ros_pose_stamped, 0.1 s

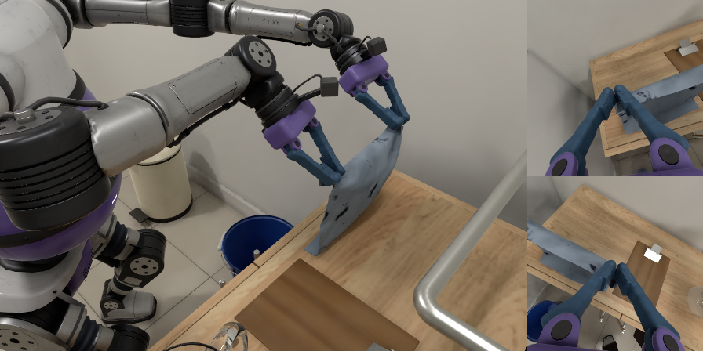R 620 -249 994, 61 -33 -72, -48 -87 0, 0. L 757 -109 996, 52 -65 -55, -78 -62 0, 1. Camera 519 -758 1429, -1 76 -65, 100 -2 -4
right_pose: {position: {x: 0.6203, y: -0.2487, z: 0.9936}, orientation: {x: 0.898, y: -0.233, z: 0.361, w: 0.093}}
right_gripper: {position: 0.0005}
left_pose: {position: {x: 0.7573, y: -0.1093, z: 0.9962}, orientation: {x: 0.793, y: -0.383, z: 0.427, w: 0.206}}
left_gripper: {position: 0.0009}

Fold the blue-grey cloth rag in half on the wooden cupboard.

right_pose: {position: {x: 0.6270, y: -0.2563, z: 0.9814}, orientation: {x: 0.898, y: -0.233, z: 0.360, w: 0.093}}
right_gripper: {position: 0.0003}
left_pose: {position: {x: 0.7626, y: -0.1156, z: 0.9833}, orientation: {x: 0.781, y: -0.354, z: 0.473, w: 0.202}}
left_gripper: {position: 0.0000}
